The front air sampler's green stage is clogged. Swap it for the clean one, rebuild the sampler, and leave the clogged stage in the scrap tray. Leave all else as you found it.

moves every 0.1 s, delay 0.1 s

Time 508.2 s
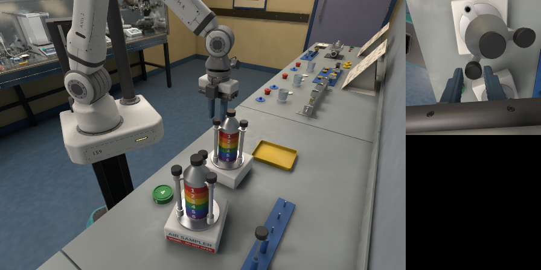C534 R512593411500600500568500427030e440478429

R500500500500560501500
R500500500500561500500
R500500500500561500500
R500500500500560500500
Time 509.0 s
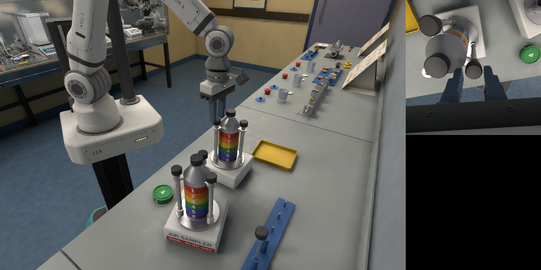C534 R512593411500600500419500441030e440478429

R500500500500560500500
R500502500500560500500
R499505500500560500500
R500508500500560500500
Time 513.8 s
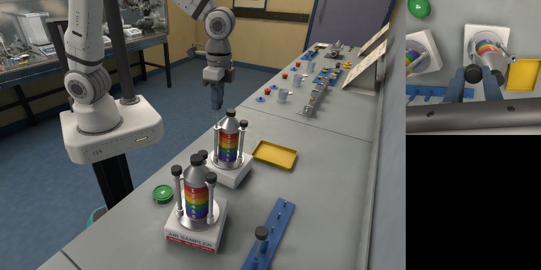C534 R512578410500600500543500590025e431475431

R500453500
R500450500500508500500
R501445499500522500500
R501442494500536500500
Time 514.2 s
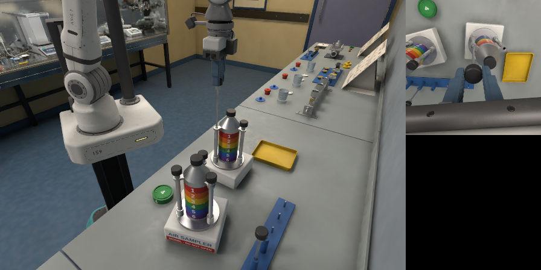C534 R512558410500600500550500587025e424474433

R502444484500544501500
R503453469500548501500
R505466455500548500500
R506481443500547500500
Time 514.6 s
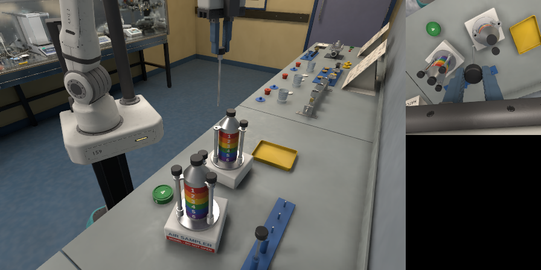C534 R513536402500600500591500542025e425474430

R507493437500544500500
R507503434500543500500
R507510434499543500500
R506517436499543501500
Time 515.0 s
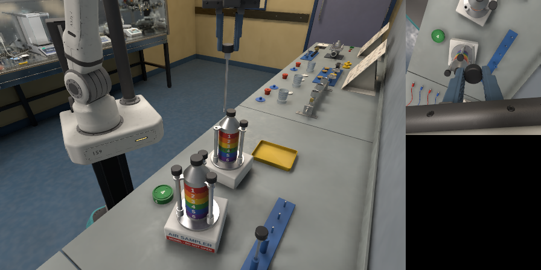C534 R515534377500600501598500481025e435478420

R506525438499543501500
R506532441500543500500
R506538445499542500500
R505541448499541500500
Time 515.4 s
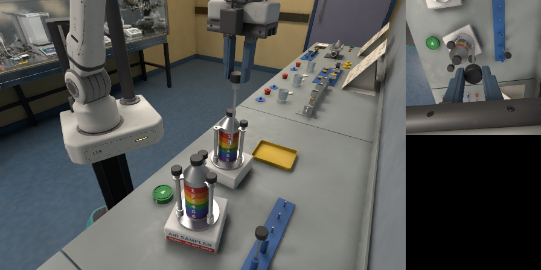C534 R517544352500600501569501428025e444485407

R505544450499541500500
R505544450500541500500
R505545450500541500500
R506545450499538500500
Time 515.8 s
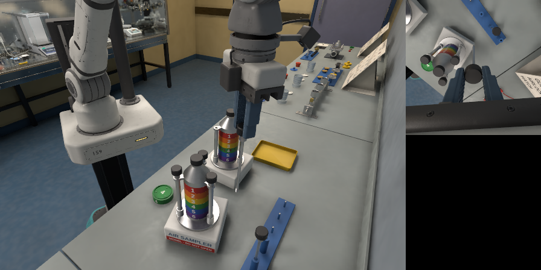C534 R519561332500600501519501402025e452495393

R505545451499535500500
R504544457499533500500
R503542465499534500500
R503535477499530500500
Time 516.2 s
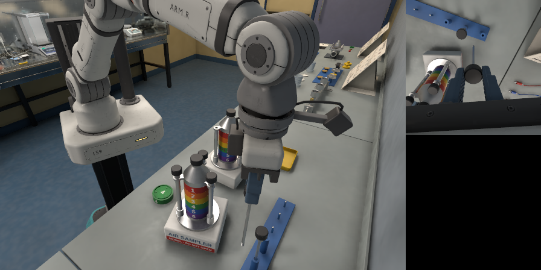C534 R520579313500600500470500405025e459510380

R502524489500521500500
R501514497500511499500
hold
R500501500499501500500
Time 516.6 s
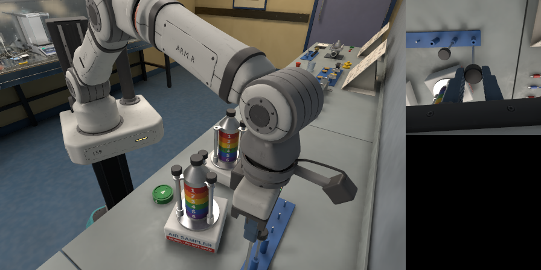C534 R521589309500600500446500416025e460514377

R500499500
hold
R500500501
R500507501
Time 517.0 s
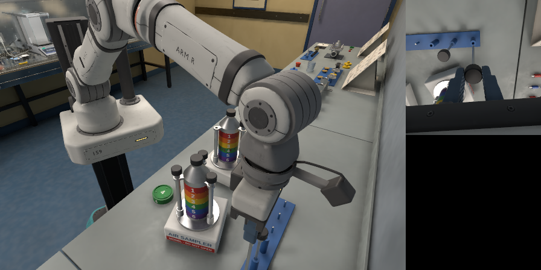C534 R521589308500600500445500416025e460514377

R500514501
R500518501
R500516500
R500515500
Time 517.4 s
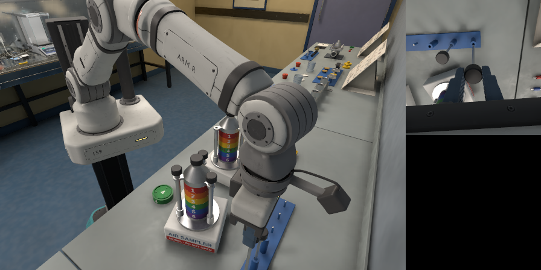C534 R521594309500600500445500416025e461515376

R499515500
R499518501
R499522500
R500526500
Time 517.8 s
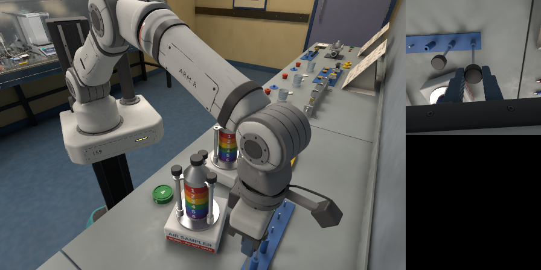C534 R521601309500600500446500416025e462517375

R500527500
R500522501
R500515500
R500508500
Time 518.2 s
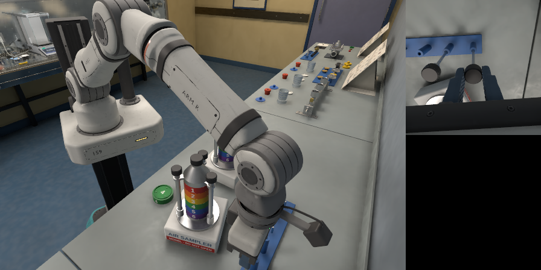C534 R521611309500600500446500416025e463520374

hold
hold
R499501501500500500515
R499501501500500500505
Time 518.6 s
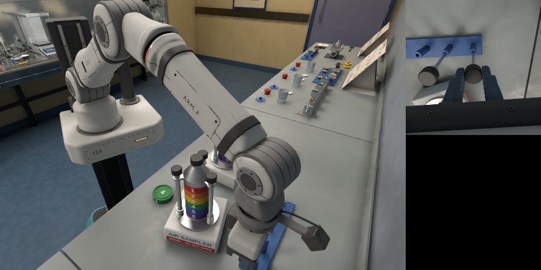C534 R521612309500600500446500416027e463520374

hold
R500499500
R500493500500502500500
R500483500500506500500
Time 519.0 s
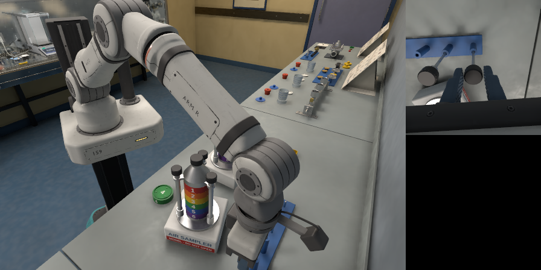C534 R521612309500600500445500417030e463520374

R501471507500516500500
R502465520500531500500
R504466537500540500500
R506473550500541500500
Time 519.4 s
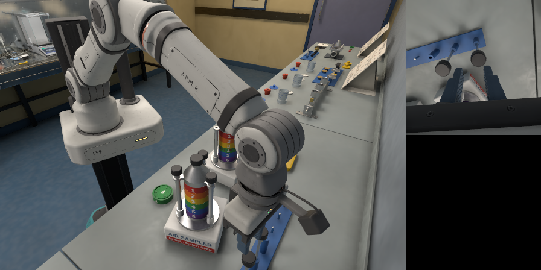C534 R522600316500600499418500442030e461511380

R507481558501539500500
R507486561501538500500
R507488561501539500500
R506488562501540500500
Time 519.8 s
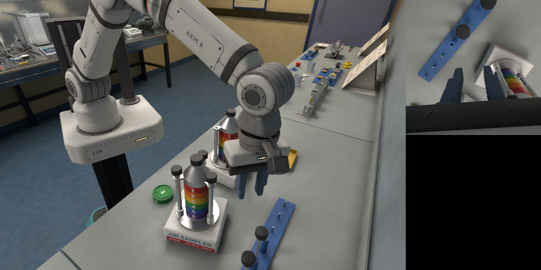C534 R525593340500600500400500493030e458499394

R506489562501541500500
R507489562500540501500
R507489562500540501500
R507488562501540500500
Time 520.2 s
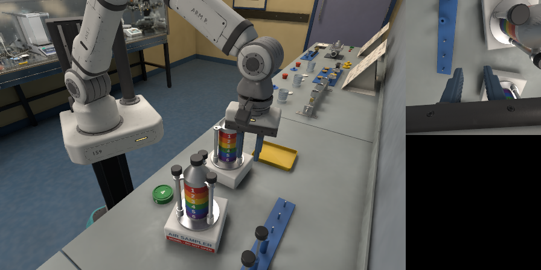C534 R528589365500600499412500547030e456490408

R506488561501540500500
R507488561501540500500
R507490561500538500500
R507492560500534500500
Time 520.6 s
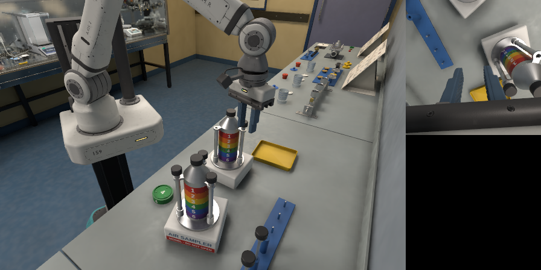C534 R531584390500600500449500586030e453485420

R506496553500532500500
R505502542501533500500
R503507527501529500500
R501509513501521500500
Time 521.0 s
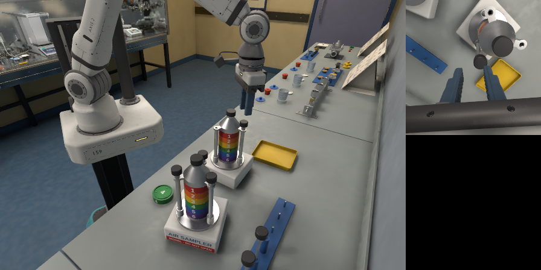C534 R533584407500600500491500600030e452484427

R500508504500512500500
hold
R500501500500501500500
hold
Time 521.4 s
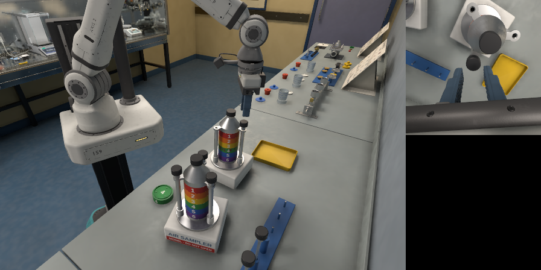C534 R533587409500600500502500600030e453484427

hold
R500508500
R500516500
R500521500
R500520500
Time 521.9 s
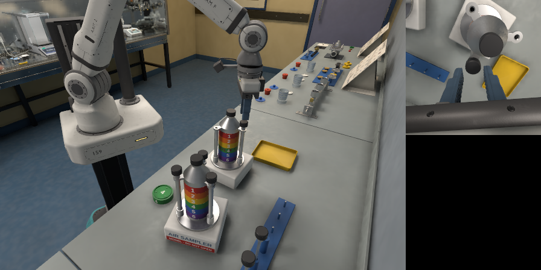C534 R534592409500600500502500600030e455486426

R499517500
R499513500
R500507500
hold
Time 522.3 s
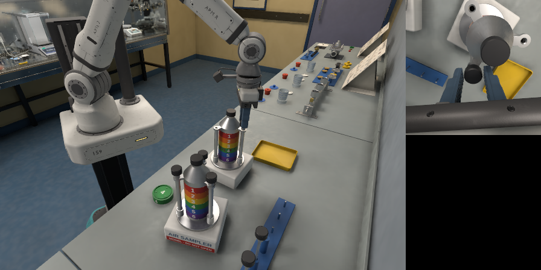C534 R533597409500600500502500600030e458487426

hold
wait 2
R500500500500497500491
R500500500500489500500
R500500500500469500500
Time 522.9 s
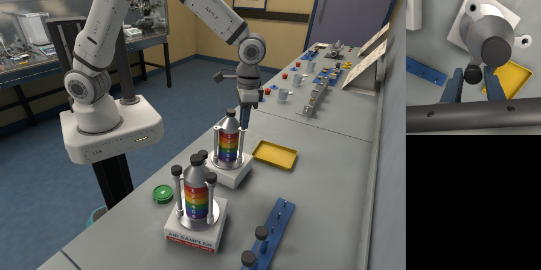C534 R533597408500600500496500600025e458487426

R500500500500450500500
R500500500501439500500
R500500500501436500494
R500500501500436500500
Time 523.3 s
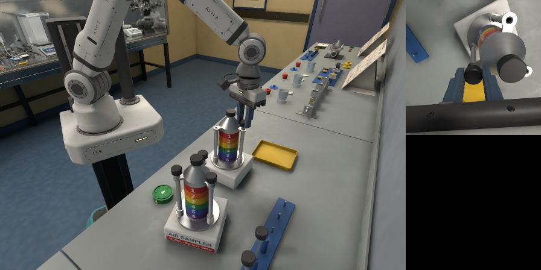C534 R533597408500600500427500568025e458487426

R500500501500436500500
R499500501500436500500
R499500501501436500500
R499500501501436500500
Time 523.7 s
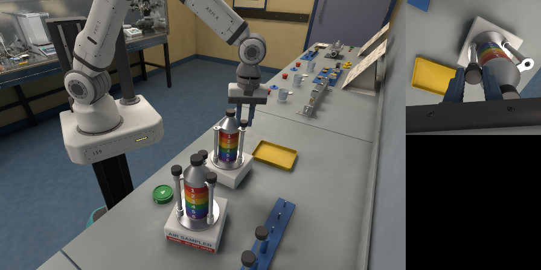C534 R534597408500600500401500486024e458487426

R499500501501436500500
R499500501500436500500
R499500501500436500500
R498500501500436500500
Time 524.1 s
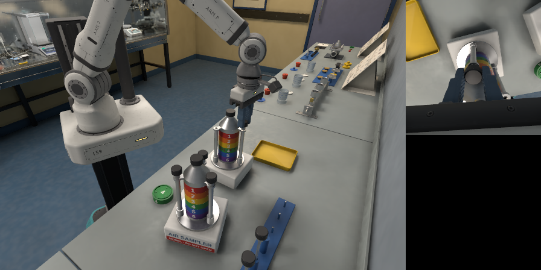C534 R534597408500600500449500414024e458487426

R498500501501436500500
R498500500501436500500
R498500500500436500500
R498500500500436500500
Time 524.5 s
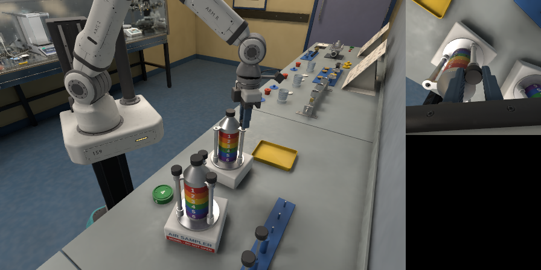C534 R534597409500600500535500406024e458487426

R498500500500436500500
R498500500500436500500
R498500500500436500500
R499500499500436500500
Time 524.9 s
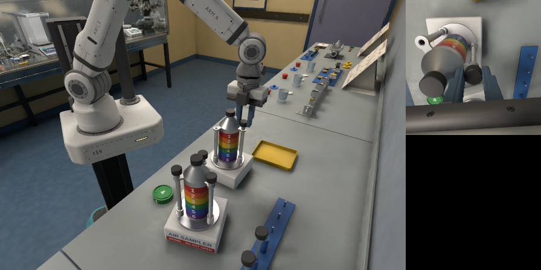C534 R534597409500600500595500468024e458487426

R499500499500436500500
R499500499500436500500
R499500499500436500500
R499500499500436500500
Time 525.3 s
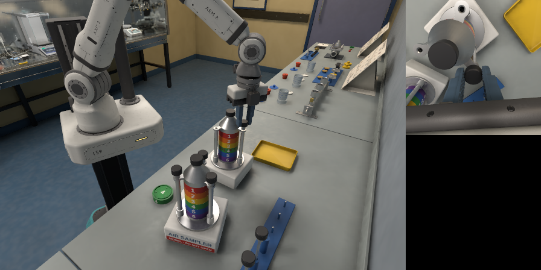C534 R533597409500600500584500554024e458487426

R499500499500440500500
R500500500500460500500
hold
R500500500
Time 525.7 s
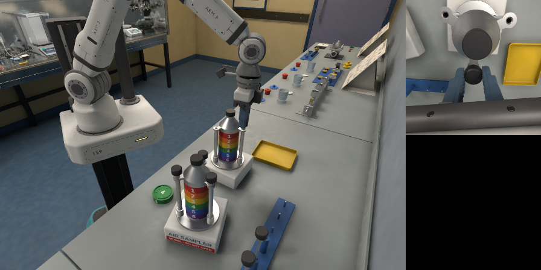C534 R533597409500600500541500591024e458487426

hold
hold
R500500500500504500515
R500499500500511500505
R500496500500531500500
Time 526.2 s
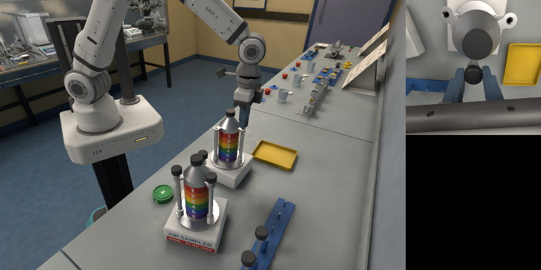C534 R533597409500600500547500588034e458487426

R500492500500550500500
R500491500500561500500
R500492500500564500500
R500495500500564500500
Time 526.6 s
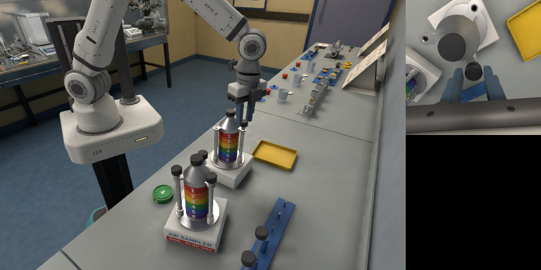C534 R533594409500600500595500531029e456486426

R500498500500564500500
R499500500500564500500
R500500500500564501500
R500500500500564501500
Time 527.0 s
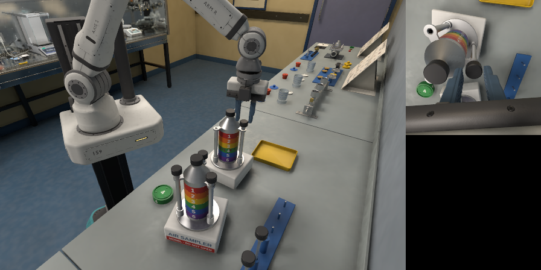C534 R533594408500600500583500445029e456486426

R500500500500564500500
R500500500500564500500
R500500500500564500500
R500500500500564500500
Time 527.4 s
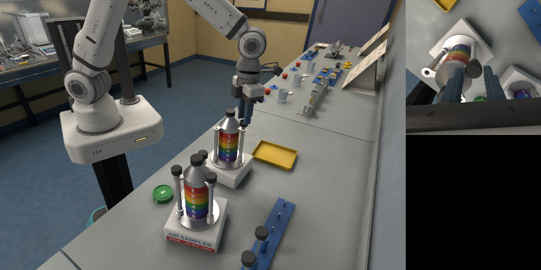C534 R533594408500600500509500400029e456486426

R500500500500564500500
R499499500500564500500
R500500500500564500500
R500500500500564500500
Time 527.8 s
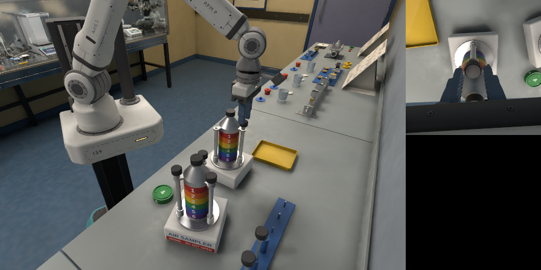C534 R533594408500600500428500431029e456486426

R500500501500564500500
R500500500501564500500
R500500500501564500500
R500500500500564500500
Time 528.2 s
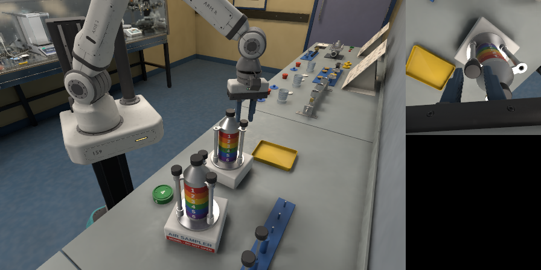C534 R533594408500600500401500513029e456486426

R500500500500564501500
R500502500500564500500
R500505500500564500500
R499508500500564500500
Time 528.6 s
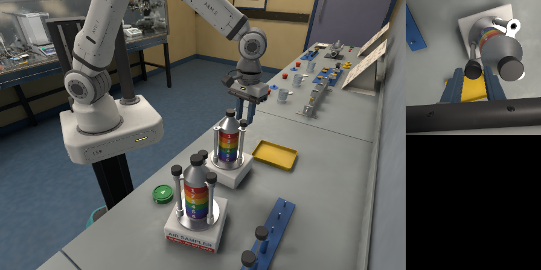C534 R533595408500600500448500585029e457487426

R500509501500560501500
R500506500500539500500
R500502500500516500500
hold
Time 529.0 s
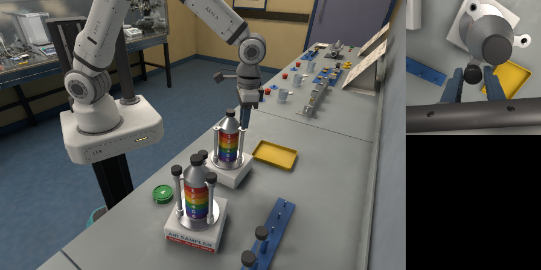C534 R533597409500600500502500600029e458487426

hold
hold
R500500500499496500492
R500500500499489500500
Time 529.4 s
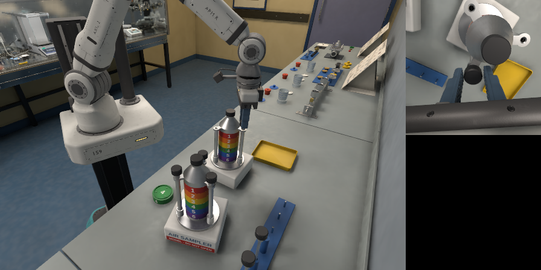C534 R533597409500600500501500600029e458487426

R500500500500469500500
R500500500501450500500
R500500501501438500500
R500500501500436500500
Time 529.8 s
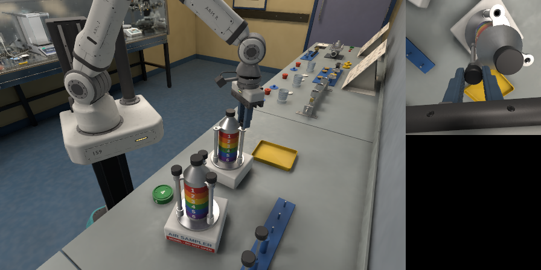C534 R533597408500600500444500583025e458487426

R500500501500436500495
R500500501501436500500
R500500501501436500500
R500500501501436500500
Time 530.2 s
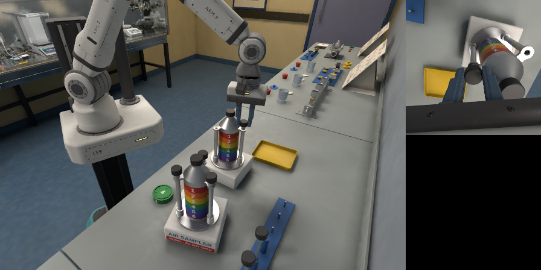C534 R534597408500600500400500508025e458487426

R499500501500436500500
R499500501500436500500
R499500501501436500500
R499500501501436500500
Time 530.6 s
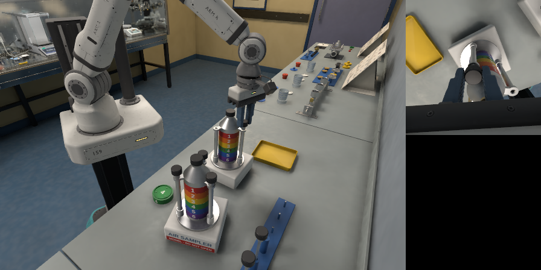C534 R534597408500600500431500428025e458487426

R499500501500436500500
R498500501500436500500
R498500501500436500500
R498500501500436500500
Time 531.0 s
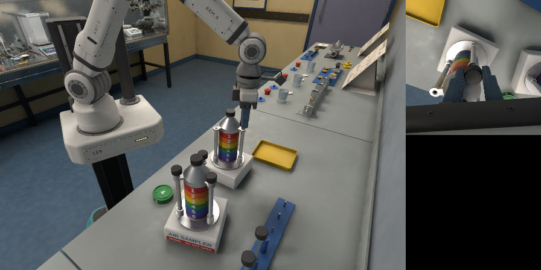C534 R534597408500600500513500401025e458487426

R498500500500436500500
R498500500500436500500
R498500500500436500500
R499500500500436500500
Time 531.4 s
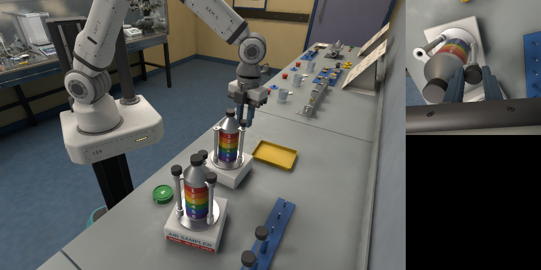C534 R534597409500600500586500448025e458487426

R499500500500436500500
R499500500500436500500
R499500500500436500500
R499500500500436500500
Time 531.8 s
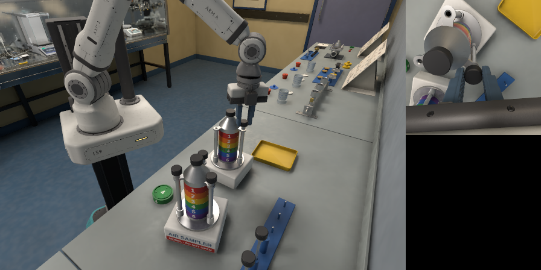C534 R533597409500600500594500534025e458487426

R500500500500436500500
R500500500500440500500
R500500500500461500500
R500500500500483500500
